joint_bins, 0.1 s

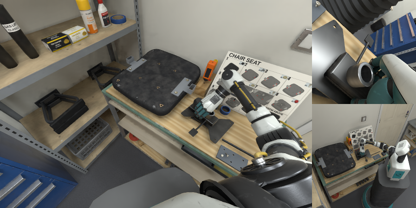R joints 12 52 86 91 -102 -115, 379 -427 72, 23 10 -97, -40 92 0, 52, tips 17 13 125, 21 80 125, 4 79 125, -13 79 121, -27 75 109. Torso joints 381. Base. Head -20 50. Camera 73 -33 677, 59 -22 -78, -34 -94 0

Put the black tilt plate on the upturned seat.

128 128 128 128 128 128 98 128 128 128 128 128 128 128 128 128 128 128 128 128 128 128 128 128 128 128 128 128
